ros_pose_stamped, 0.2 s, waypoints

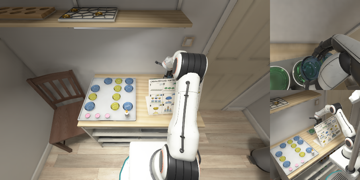R 790 -172 81, 1 0 -100, 74 -68 1, 80, tips 22 14 177, 34 115 178, 9 115 178, -15 61 79, -31 60 72. Base. Head 0 50. Camera 19 156 828, 64 0 -77, 0 -100 0
pose: {position: {x: 0.7895, y: -0.1720, z: 0.0806}, orientation: {x: 0.916, y: 0.402, z: 0.003, w: 0.003}}
gripper: {position: 0.0795}
thumb: {thumb_x: 0.0216, thumb_y: 0.0141, thumb_z: 0.1768}
index: {index_x: 0.0337, index_y: 0.1148, index_z: 0.1782}
middle: {middle_x: 0.0091, middle_y: 0.1150, middle_z: 0.1776}
ring: {ring_x: -0.0146, ring_y: 0.0613, ring_z: 0.0795}
little: {little_x: -0.0311, little_y: 0.0598, little_z: 0.0723}
base: {forward: 0.0000, left: 0.0000, turn_left: 0.000}
head: {pan: -0.001, tilt: 0.881}

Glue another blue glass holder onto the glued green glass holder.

pose: {position: {x: 0.7916, y: -0.1734, z: 0.0746}, orientation: {x: 0.916, y: 0.402, z: 0.003, w: 0.003}}
gripper: {position: 0.0654}
thumb: {thumb_x: 0.0222, thumb_y: 0.0271, thumb_z: 0.1763}
index: {index_x: 0.0329, index_y: 0.1067, index_z: 0.1775}
middle: {middle_x: 0.0092, middle_y: 0.1102, middle_z: 0.1768}
ring: {ring_x: -0.0149, ring_y: 0.0618, ring_z: 0.0791}
little: {little_x: -0.0299, little_y: 0.0587, little_z: 0.0727}
base: {forward: 0.0003, left: -0.0005, turn_left: 0.001}
head: {pan: -0.006, tilt: 0.881}
